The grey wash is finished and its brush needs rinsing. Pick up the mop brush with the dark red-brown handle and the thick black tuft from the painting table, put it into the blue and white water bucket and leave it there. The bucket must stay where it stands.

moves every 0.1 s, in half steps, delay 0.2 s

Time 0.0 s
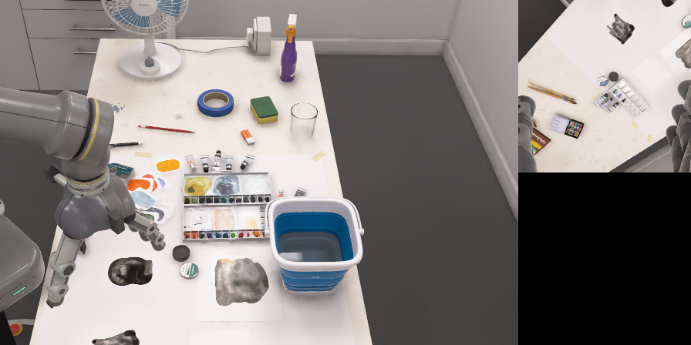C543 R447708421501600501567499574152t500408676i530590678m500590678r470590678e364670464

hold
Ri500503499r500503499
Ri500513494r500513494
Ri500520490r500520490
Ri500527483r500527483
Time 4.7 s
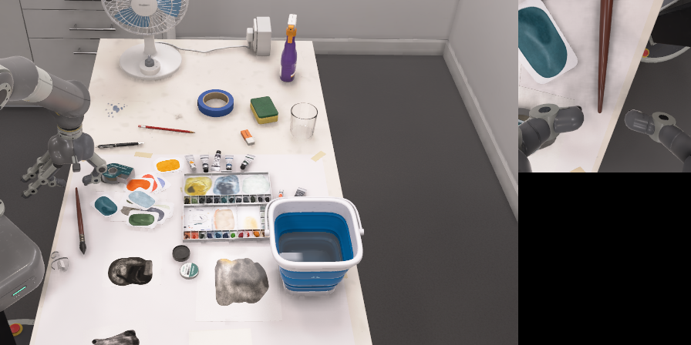C543 R392811568490599497405490472042t500466658i530622659m500531660r470622659e382678496

hold
Ri500503497r500503497
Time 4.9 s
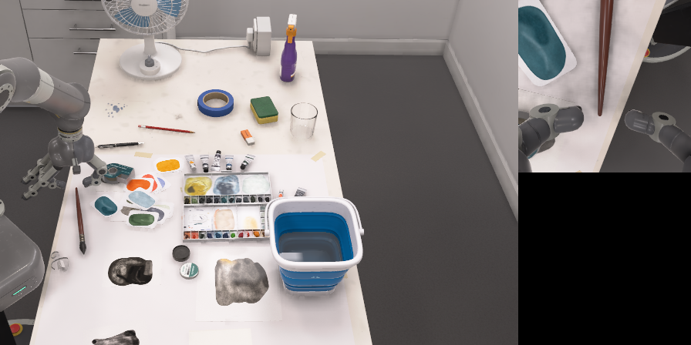C543 R392811568490600497404490472042t500466658i530622659m500531660r470622659e382678496

hold
R500500500t500506500i500503497m500495500r500503497
R500502498
R502506496m500495500
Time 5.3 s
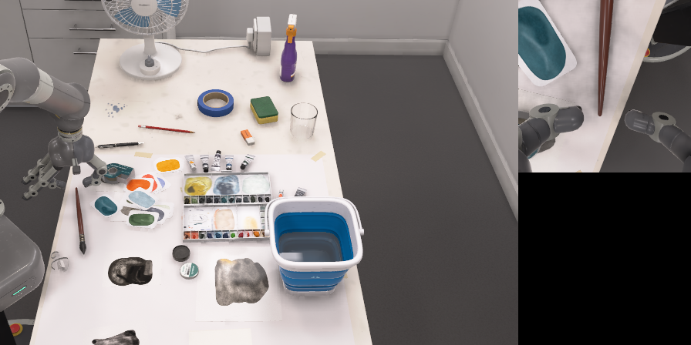C543 R392811568491600498404490472042t500466658i530621660m500531660r470621660e382678496

R502508496500502500500t500504500m500495500
R502508498m500496500
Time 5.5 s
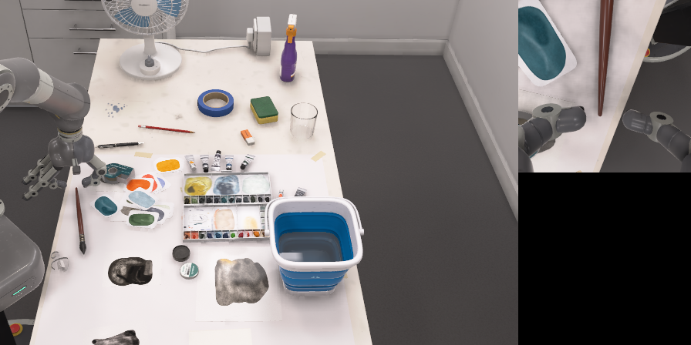C543 R392812568491600498404490472033t500471658i530621660m500527660r470621660e383678496

R502508496t500503500
R502508494t500499499m500498499
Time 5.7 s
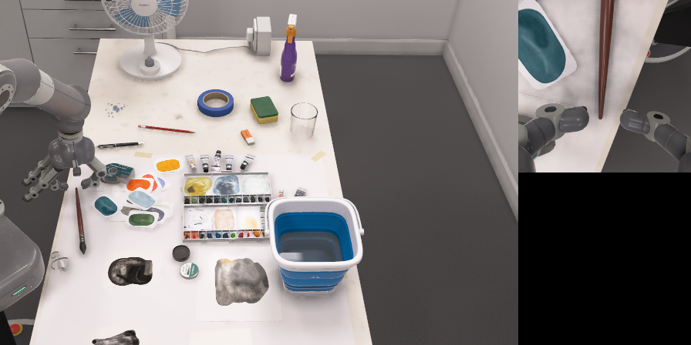C543 R392813567490600498404490473029t500472658i530621660m500525660r470621660e383678496

R502510496500502500500t500502498i500501499m500493497r500501499
R500510498t500500499i500504497m500498499r500503497
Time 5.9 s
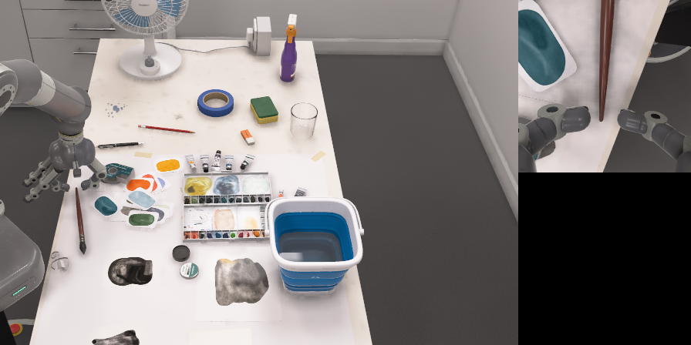C543 R393814567491600498404490473026t500474658i530621660m500523660r470621660e384678496

R498510498t500503499i500501499m500495499r500501499
R498510498t500501501i500504496m500503502r500505496
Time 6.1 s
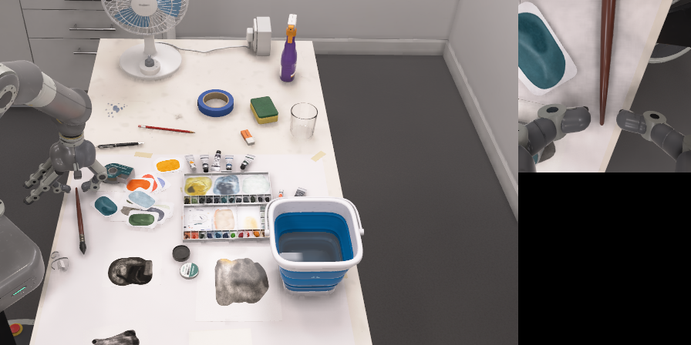C543 R393815567490600498404490474023t500474657i530620661m500520658r470620661e384679497

R498512500
R500512500
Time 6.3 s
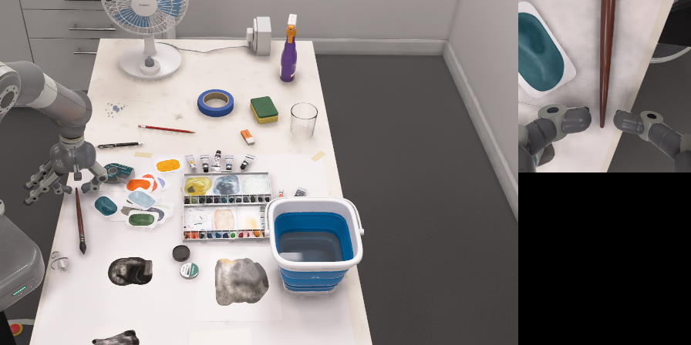C543 R393816566490600498404490474021t500475657i530622659m500519658r470619662e385679497

R500510500r500504496
R500500500r500503497
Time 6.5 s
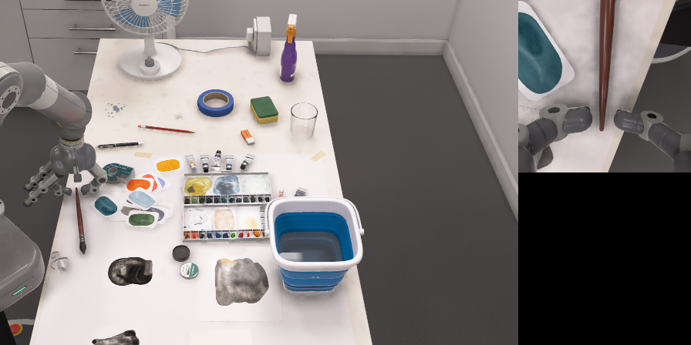C543 R392817567490600498404490474023t500475658i530624658m500521660r470622660e386680498

R498498500
Rr500504496
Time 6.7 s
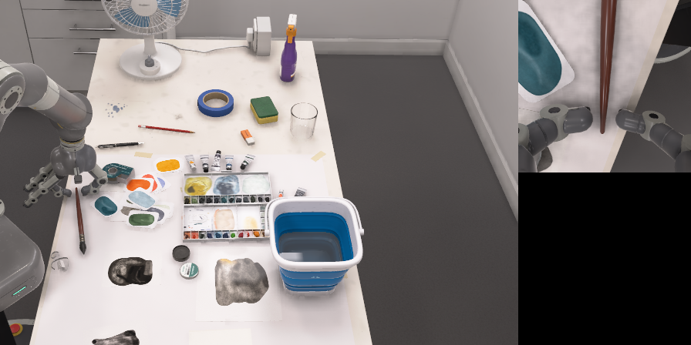C543 R393818566491600498404490474023t500475658i530624657m500522660r470622659e386680498

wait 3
Rt500501500m500499500r500502498
Rt500505500m500495500
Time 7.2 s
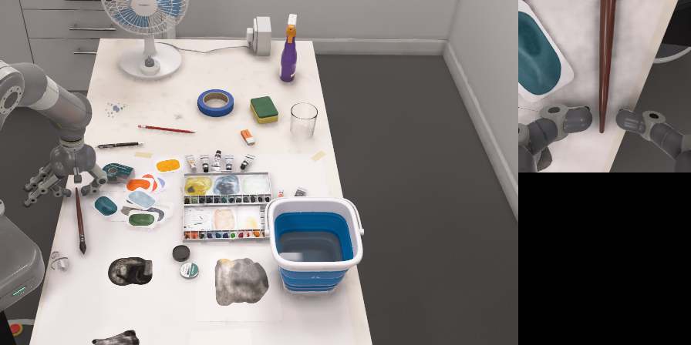C543 R392817567490600498404490474023t500475658i530624657m500522660r470622660e386680498

hold
Rt500505500m500495500r500503497
Rt500504500m500495500
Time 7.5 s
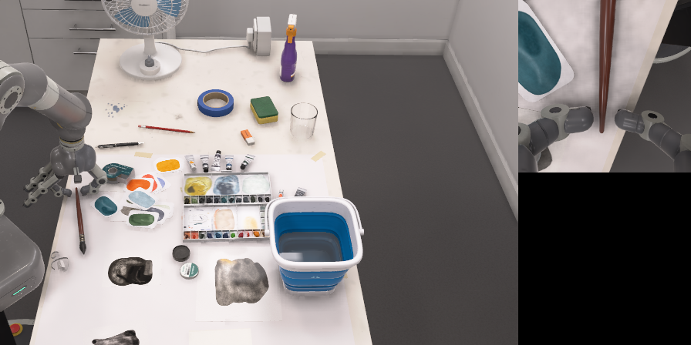C543 R392818567490600498404490474017t500478658i530624657m500518660r470621660e386680498

Rt500503500m500495500
Rt500503500m500495500
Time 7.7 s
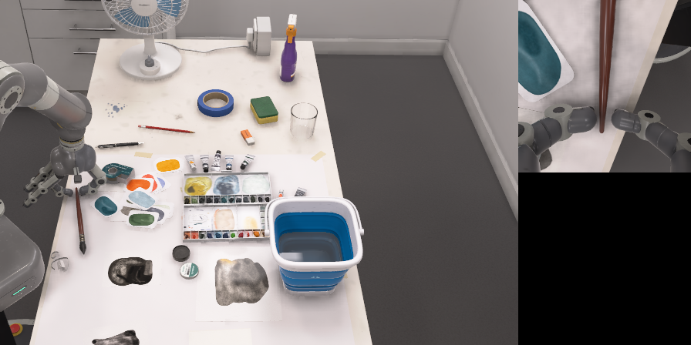C543 R392818567490600498404490474012t500480658i530624657m500516660r470621661e386680498

Rt500504500m500495500
Rt500504500m500495500
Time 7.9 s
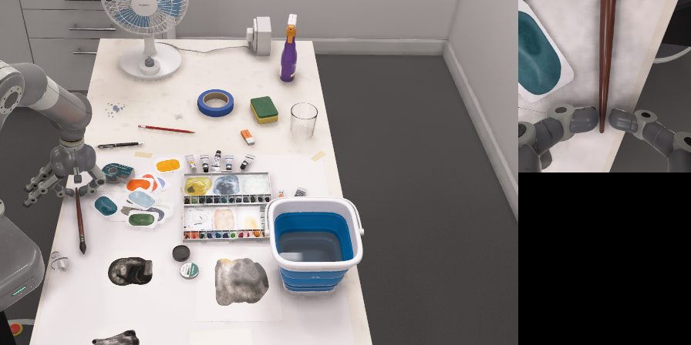C543 R392818567490600498404490474008t500482658i530624657m500513660r470620661e386680498

Rt500505500m500495500
Rt500505500
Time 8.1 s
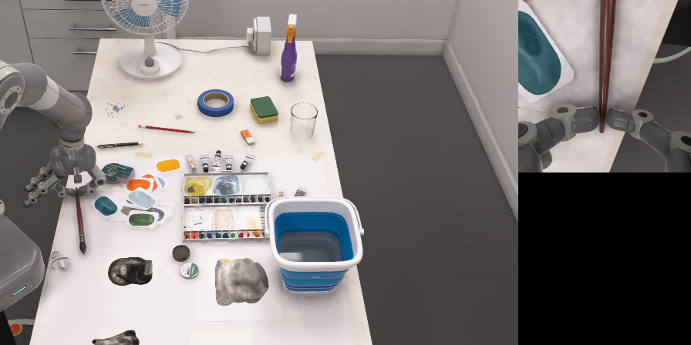C543 R392818567490600498404490474003t500484658i530624657m500510660r470620661e386680498

R500494500t500502500m500499500
R498486500t500502498i500499501m500495497r500503497
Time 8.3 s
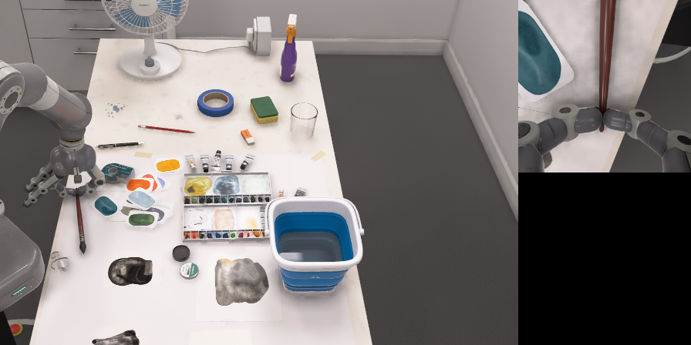C543 R393817567490600498404490474000t500486659i530624657m500509661r470620661e386680498

R498470500t500504496i500494505m500491494r500499500
R500456500t500506495i500493506m500488492r500496503
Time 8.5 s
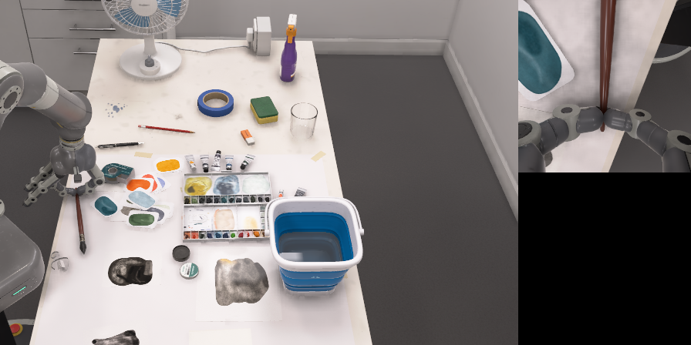C543 R392816567490600498404490474000t500486659i530624657m500509661r470620661e385679497

R500446502i500492506r500494505
R500438502t500507496i500492506m500488493r500495503
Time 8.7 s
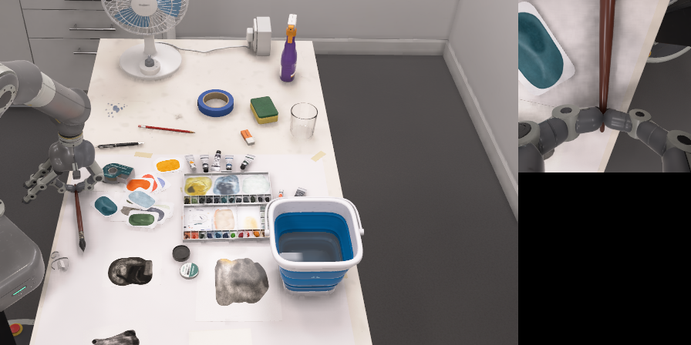C543 R392811567491600498404490474000t500486658i530620661m500509661r470615665e382677495

R500442502i500492506r500497502
R500454500i500492505r500497502
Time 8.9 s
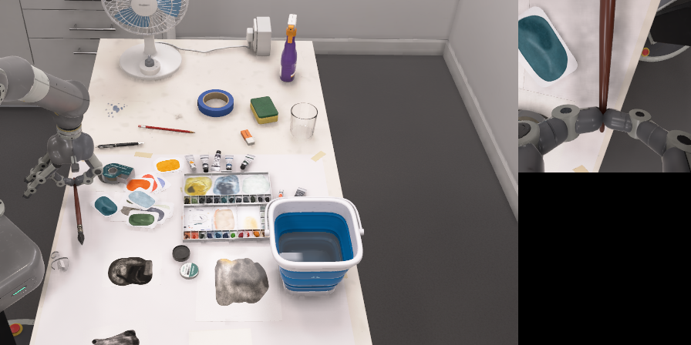C543 R392804567491600498404490474000t500486658i530615664m500508661r470611668e377675492

R498474500i500492505r500493504
R500490500i500492505r500495503
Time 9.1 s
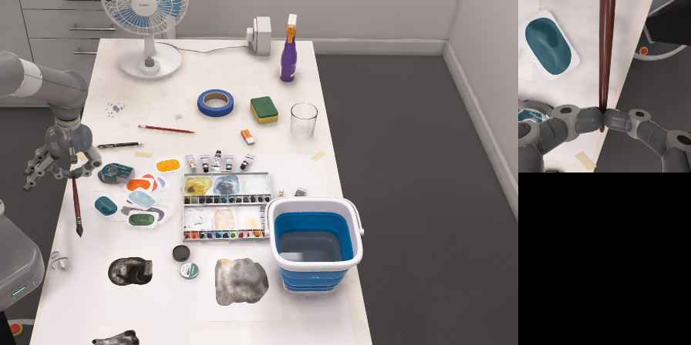C543 R392798567491600498404491474000t500486658i530609669m500508661r470609669e374674490

Ri500492505r500496502
Ri500492504r500495502
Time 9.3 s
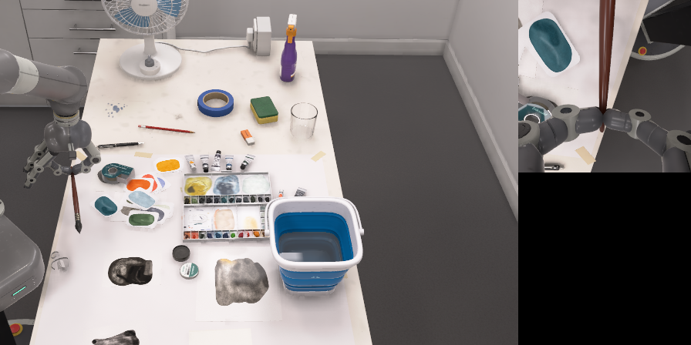C543 R392798567491600498404490474000t500486658i530606671m500508661r470605672e373673490

Ri500493504
R510488494498506496500i500494503r500495503
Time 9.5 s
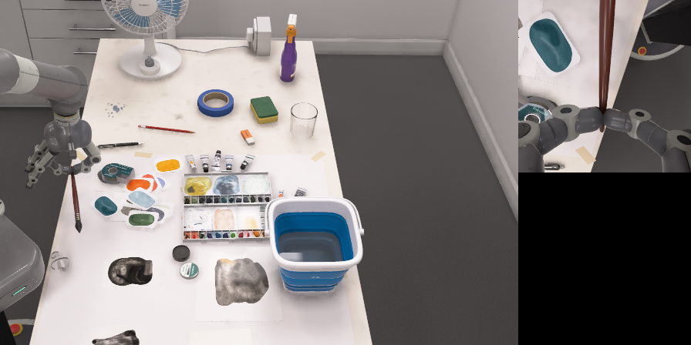C543 R392798567490600498404490474000t500486658i530601674m500508661r470603673e373673490

R529470485494514492500r500494503
R547450476493524486500
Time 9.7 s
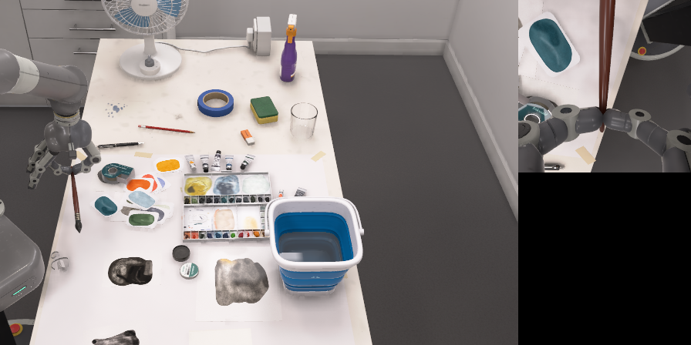C543 R393797567492600497403491476000t500486658i530597676m500508661r470600674e372673490

R562438469493534480500r500498501
R572434463491540476500r500498500
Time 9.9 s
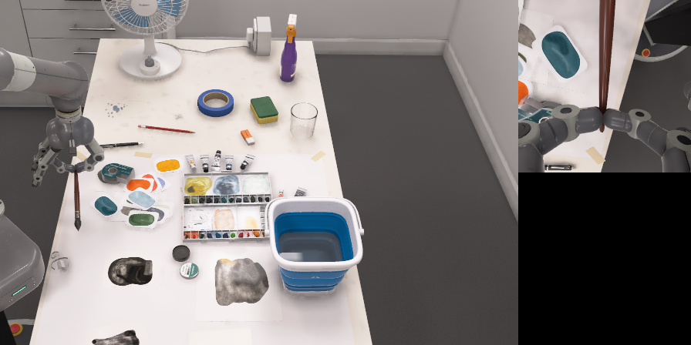C543 R398792564496600495401496484000t500486658i530595676m500508661r470596676e368672488

R580434460491542476500
R584436462493542474500
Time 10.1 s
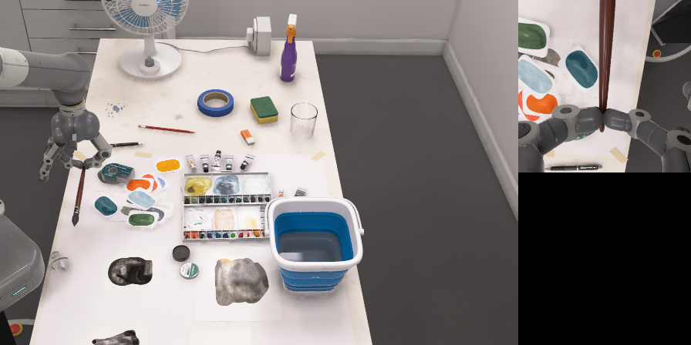C543 R406784560504600493400504500000t500486658i530595676m500508661r470595676e363670486

R584438462495542472500
R586436462497542470500
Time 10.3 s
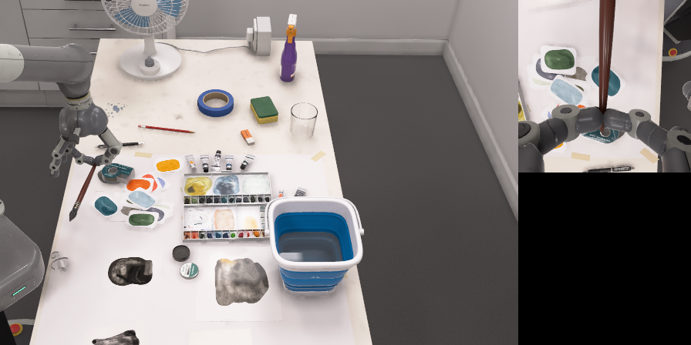C543 R416777555512599489402514515000t500486658i530595676m500508661r470594676e360670485

R586436462499540470500
R588438462501540470500
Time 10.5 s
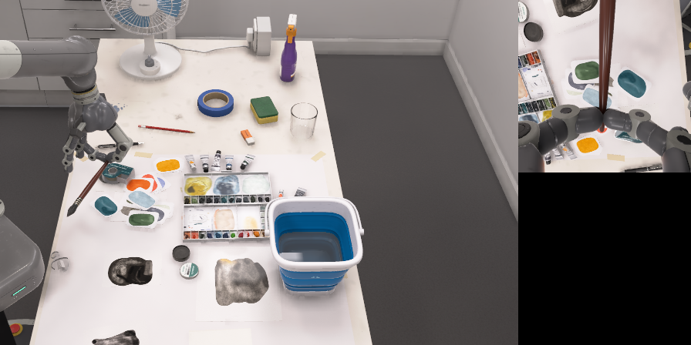C543 R425770551521597486408524531000t500486658i530595676m500508661r470594676e358669484

R588442464503538470500
R592444460504538468500
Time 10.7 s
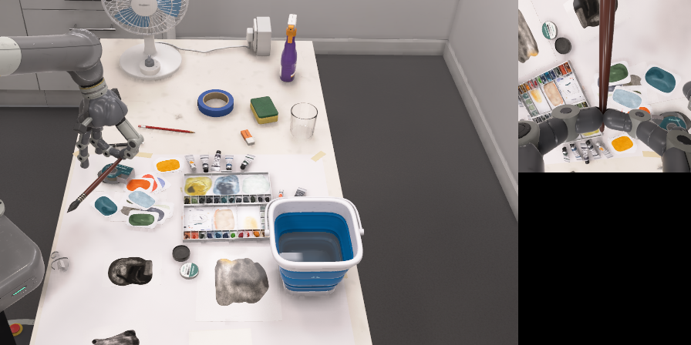C543 R435762547529594483417534545000t500486658i530595676m500508661r470594676e357669483

R592444454506538468500
R592446452508536466500
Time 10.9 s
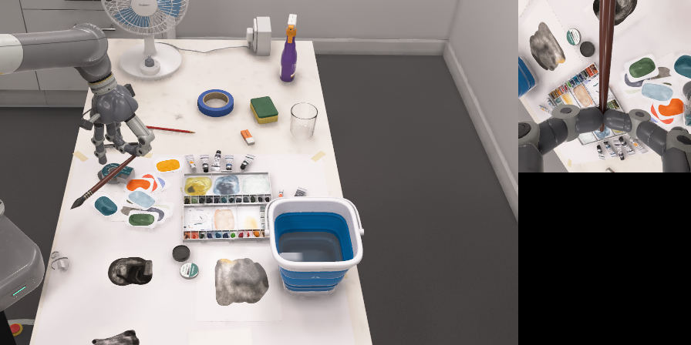C543 R445756542537591480429541557000t500486658i530595676m500508661r470594676e357669483

R596450457510534466500
R596454461512534467500
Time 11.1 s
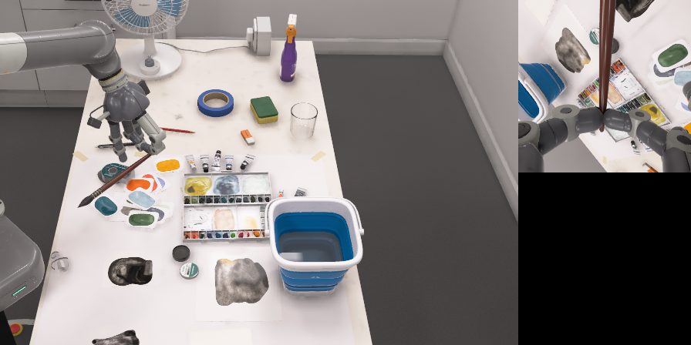C543 R456750537545586477443547567000t500486658i530595676m500508661r470594676e358669483

R594456462512532467500
R590456460514530467500
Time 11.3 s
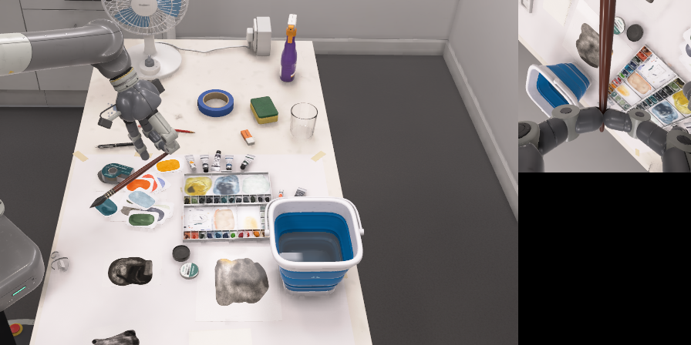C543 R466744532552582474459550576000t500486658i530595676m500508661r470594676e361670483

R592456456516528465500
R594458454516526465500
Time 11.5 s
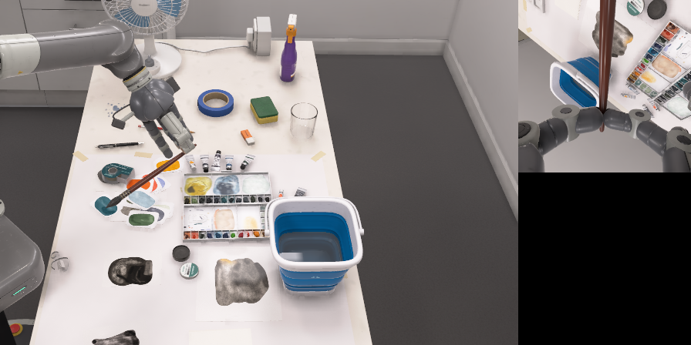C543 R477739527558576472474550583000t500486658i530595676m500508661r470594676e364670482

R592460458518526465500
R594460458518524465500
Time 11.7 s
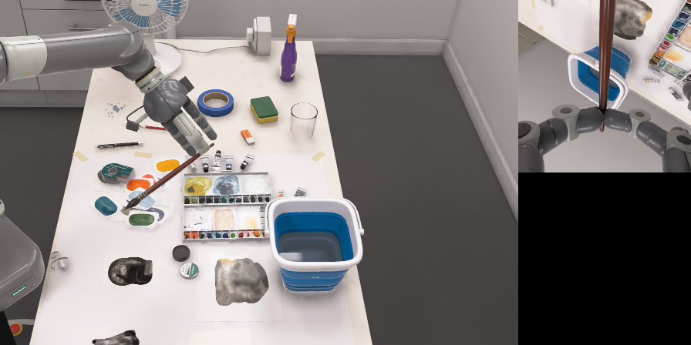C543 R490733521566569469494546589000t500486658i530595676m500508661r470594676e367671482

R596462459518522467500
R598466455520520467500
